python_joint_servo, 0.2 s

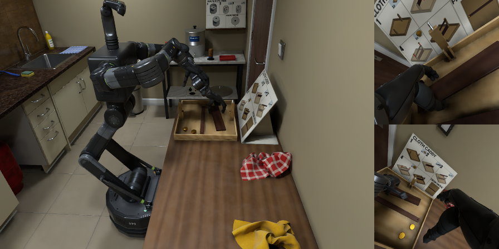R joints 111 34 -92 119 73 -87 86, 430 -75 300, 0 0 -100, 100 0 0, 96, tips 15 -12 123, 21 106 124, 4 106 125, -13 107 122, -28 104 102. L joints 80 32 -106 94 39 -65 91, 541 131 28, 0 0 -100, -99 -16 0, 64, tips 15 -8 125, 23 -88 126, 6 -88 125, -10 -40 65, -21 -39 59. Torso joints 330. Base. Camera 540 -1289 833, -11 84 -54, 99 11 -4
right.servo_j([1.941, 0.594, -1.597, 2.085, 1.266, -1.527, 1.501])
right.gripper.move(0.096)
right.move_thumb(0.015, -0.012, 0.123)
right.move_index(0.021, 0.106, 0.124)
right.move_middle(0.004, 0.106, 0.125)
right.move_ring(-0.013, 0.107, 0.122)
right.move_little(-0.028, 0.104, 0.102)
left.servo_j([1.402, 0.551, -1.844, 1.639, 0.673, -1.133, 1.589])
left.gripper.move(0.064)
left.move_thumb(0.015, -0.008, 0.125)
left.move_index(0.023, -0.088, 0.126)
left.move_middle(0.006, -0.088, 0.125)
left.move_ring(-0.010, -0.040, 0.065)
left.move_little(-0.021, -0.039, 0.059)
torso.move(0.330)
base.move(0.000, 0.000, 0.000)

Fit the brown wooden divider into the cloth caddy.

left.servo_j([1.399, 0.552, -1.844, 1.637, 0.675, -1.129, 1.587])
left.gripper.move(0.070)
left.move_thumb(0.015, -0.004, 0.125)
left.move_index(0.023, -0.090, 0.125)
left.move_middle(0.006, -0.089, 0.125)
left.move_ring(-0.010, -0.040, 0.066)
left.move_little(-0.021, -0.039, 0.060)
